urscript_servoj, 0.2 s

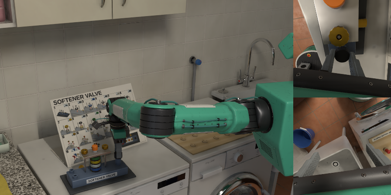R joints 81 66 -61 121 98 -110 56, 460 -332 216, 0 0 -100, 0 100 0, 110. L joints 60 117 -74 111 -81 74 83, 287 667 99, 1 -1 -100, 100 -3 1, 32. Torso joints 605. Base. Camera -1030 911 869, 90 -25 -37, -26 -97 2
servoj([1.4185, 1.1554, -1.0631, 2.1195, 1.7152, -1.9159, 0.9736]) # right
rq_move(0) # right
servoj([1.0436, 2.0487, -1.2953, 1.9417, -1.4140, 1.2913, 1.4454]) # left
rq_move(180) # left
set_torso([0.605])
set_base([0.000, 0.000, 0.0000])

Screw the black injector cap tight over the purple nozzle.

servoj([1.0398, 2.0464, -1.3076, 1.9453, -1.4192, 1.2759, 1.4486]) # left
rq_move(206) # left
set_base([0.000, 0.000, -0.0001])
